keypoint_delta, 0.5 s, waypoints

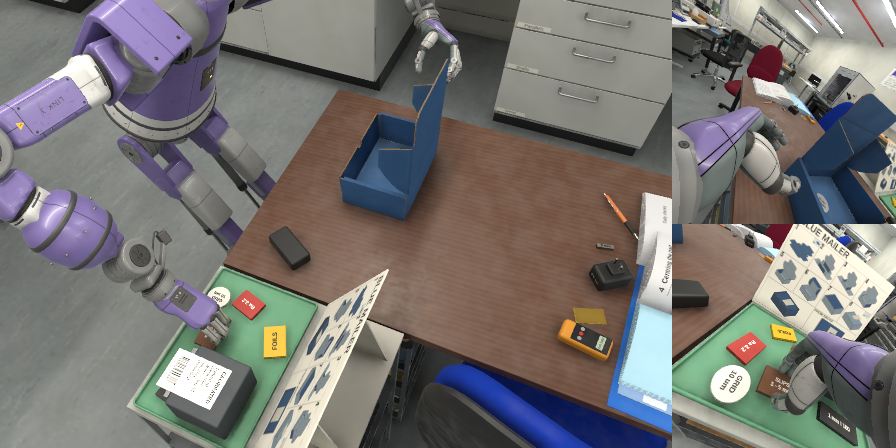R -297 1000 504, 2 100 4, 89 0 -46, 34, tips 15 24 123, 21 72 125, 4 75 125, -12 74 122. L 199 879 1113, -37 42 -83, -92 -1 40, 52, tips 15 -14 124, 21 -81 126, 4 -80 125, -12 -81 122. Base. Camera 1771, -3 80 60, 100 4 0

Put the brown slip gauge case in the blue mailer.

R500510500505500497497500502t500499501i500500501m500497500r500498500 L500500500504500498496500501t500500500i500500500m500500500r500500500 B500500500
